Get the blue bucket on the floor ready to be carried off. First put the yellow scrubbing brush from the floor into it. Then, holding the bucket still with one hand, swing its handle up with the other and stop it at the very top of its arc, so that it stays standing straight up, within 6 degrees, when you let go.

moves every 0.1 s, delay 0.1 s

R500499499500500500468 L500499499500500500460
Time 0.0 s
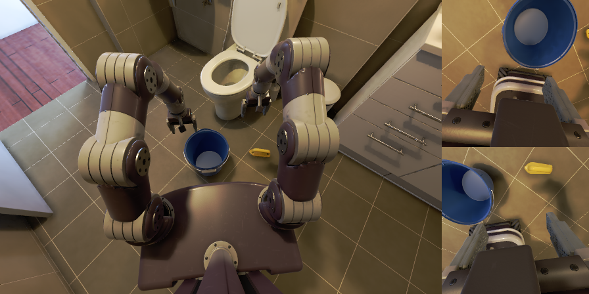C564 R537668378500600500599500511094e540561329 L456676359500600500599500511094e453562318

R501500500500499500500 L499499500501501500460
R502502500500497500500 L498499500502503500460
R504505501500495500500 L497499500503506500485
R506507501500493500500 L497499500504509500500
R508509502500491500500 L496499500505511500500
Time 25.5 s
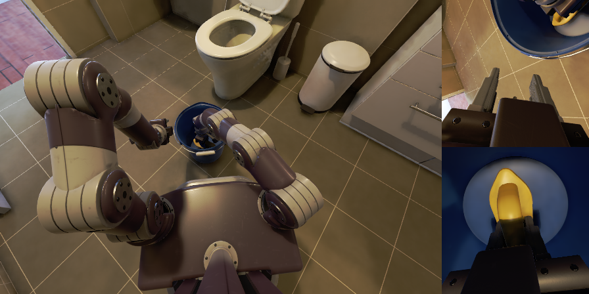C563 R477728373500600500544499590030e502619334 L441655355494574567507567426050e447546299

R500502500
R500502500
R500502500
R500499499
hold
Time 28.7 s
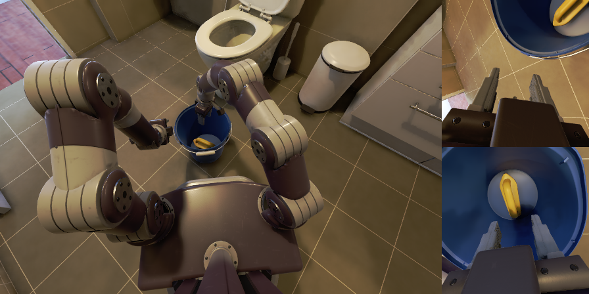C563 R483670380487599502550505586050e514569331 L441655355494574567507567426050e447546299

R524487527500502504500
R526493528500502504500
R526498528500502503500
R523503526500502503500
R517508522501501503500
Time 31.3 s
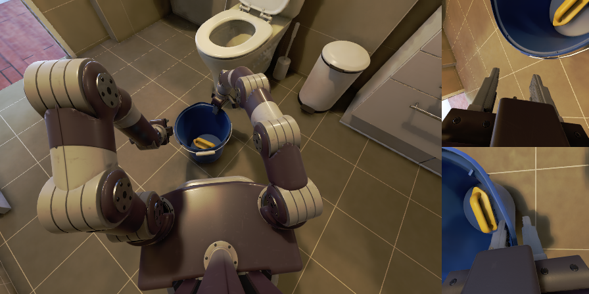C563 R495685401478597503554509584024e524591344 L441655355493574567507567426050e447546299

hold
R501499500500500500494
hold
R500499500500500500496
hold
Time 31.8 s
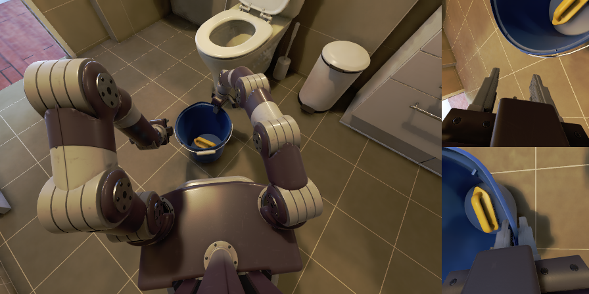C563 R495685401478597503554510584013e524591344 L441655355493574567507567426050e447546299

R500499500500499500496
R500499500500499500504
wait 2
L504501497500501499508
L509502495500501498500
L514504492500502497500
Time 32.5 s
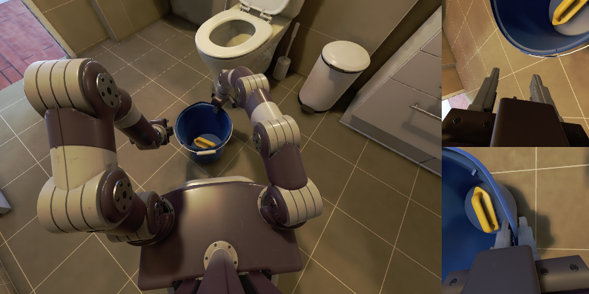C563 R495685401478597503554510584013e524591344 L442656354495574567507567426058e447546299

L517505489500503496500
L521507486500504495500
L525508484500505494500
L527509483500505494500
L528509482500505494500
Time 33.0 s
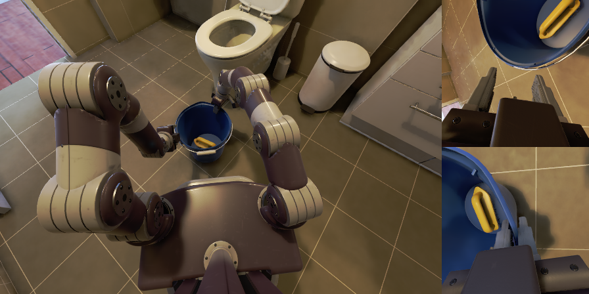C563 R495685401478597503554510584013e524591344 L453660348505575566508566425058e451548300

L527509483501506494500
L527510485501506493500
L527511486500505493500
L527511487500505493500
L527513489500505493500
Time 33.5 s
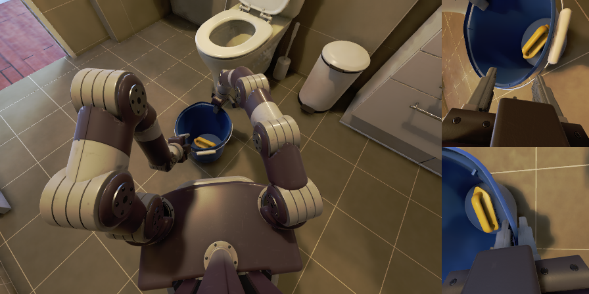C563 R495685401478597503554510584013e524591344 L467665340519573566509565425058e457555304

L526515491500505494500
L522515494500505495500
L516514497500505495500
L511513499500503496500
L506510500500502497500
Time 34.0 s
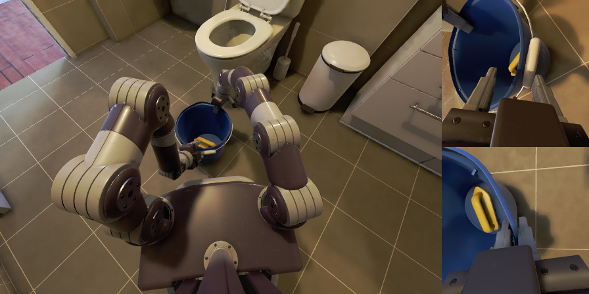C563 R495685401478597503554510584013e524591344 L478673337531571564509564424058e463565309

hold
R500499500501500500500 L500501500
hold
hold
hold
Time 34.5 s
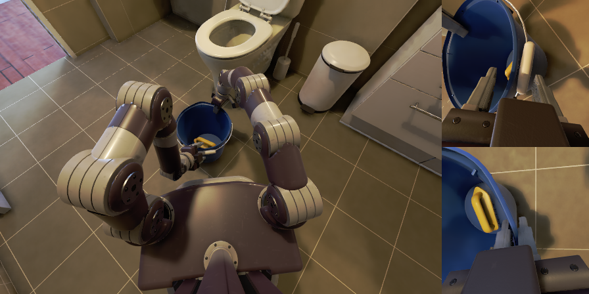C563 R495685401478597503554510584013e524591344 L479675337533570563509564424058e462567310

L500501501
L500504501
L500505501
L500505502
L500504503
L500504503
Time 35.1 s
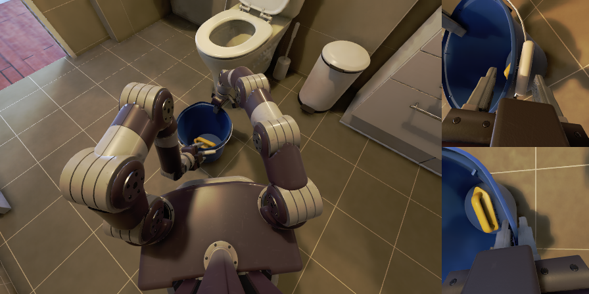C563 R495685401478597503554510584013e524591344 L479678338533570563509564424058e462569312

L500503504
L499503504
L499503504
L500501503
L500497503
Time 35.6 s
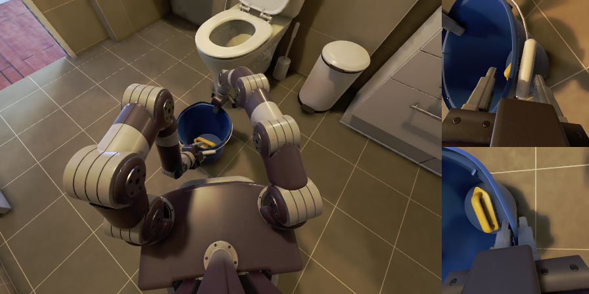C563 R495685401478597503554510584013e524591344 L479680340533570563510564424058e462571313

L499494503
L499494502
L500493501
L500493501
L500493500
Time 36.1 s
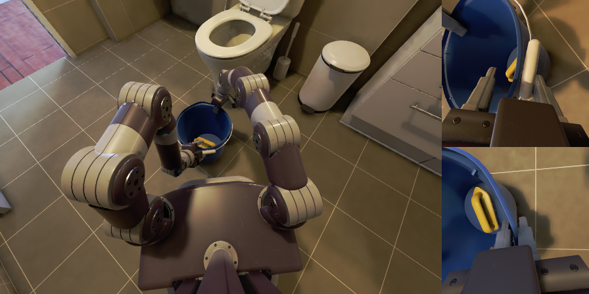C563 R495685401478597503554510584013e524591344 L479677341533570563509564424059e461568312

L500493500
L501493500
L501493501
L500493501
L500493501
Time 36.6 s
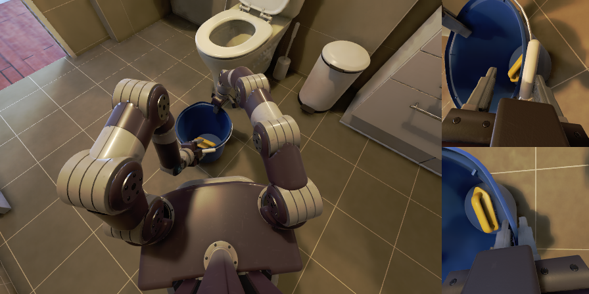C563 R495685401478597503554510584013e524591344 L479674341533570563509564424058e461564310

L500493501
L500493501
L500493501
L500493502
L500494502
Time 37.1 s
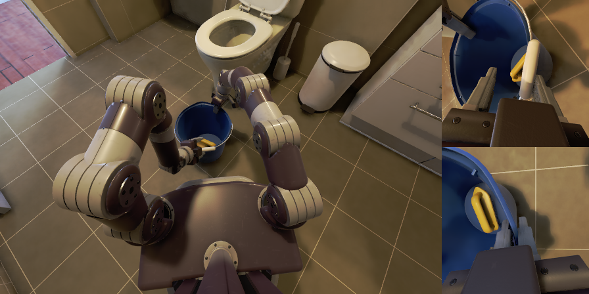C563 R495685401478597503554510584013e524591344 L479671341533570563509564424058e460561308

L500494502
L499494501501500500497
L499493502
L500494503500500500497
L500495503
